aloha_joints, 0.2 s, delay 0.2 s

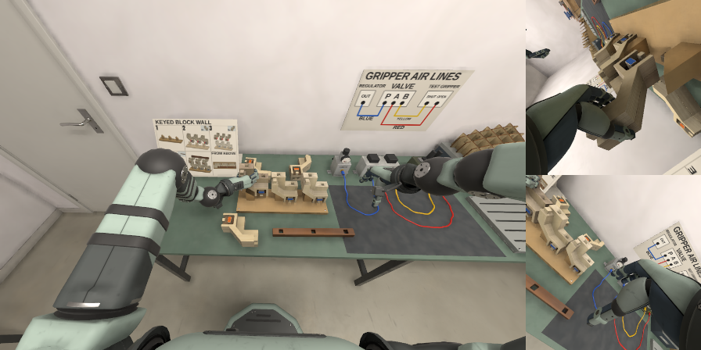R joints 171 13 -16 131 -3 -1 -20, 447 -301 314, 0 0 -100, 100 -1 0, 77, tips 12 -7 104, 18 81 107, 3 85 105, -10 85 102. L joints 104 -2 -12 87 -68 41 -131, 627 80 172, 95 -8 -30, 7 100 -4, 55, tips 13 -7 107, 18 -73 106, 4 -74 106, -11 -75 103. Torso joints 795. Base. Camera 134 1 727, 66 2 -75, 2 -100 0
[1.817, -0.039, -0.208, 1.513, -1.191, 0.716, -2.285, 0.68, 0.013, -0.007, 0.107, 0.018, -0.073, 0.106, 0.004, -0.074, 0.106, -0.011, -0.075, 0.103, 2.981, 0.227, -0.281, 2.280, -0.044, -0.022, -0.343, 0.96, 0.012, -0.007, 0.104, 0.018, 0.081, 0.107, 0.003, 0.085, 0.105, -0.010, 0.085, 0.102, 0.795, 0.000, 0.000, 0.000]

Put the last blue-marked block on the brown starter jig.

[1.778, -0.033, -0.207, 1.486, -1.199, 0.724, -2.297, 0.49, 0.015, -0.040, 0.102, 0.017, -0.047, 0.102, 0.003, -0.062, 0.104, -0.011, -0.068, 0.102, 2.982, 0.228, -0.282, 2.281, -0.044, -0.022, -0.344, 0.96, 0.012, -0.007, 0.105, 0.018, 0.085, 0.105, 0.004, 0.085, 0.106, -0.010, 0.086, 0.102, 0.796, 0.000, 0.000, 0.000]
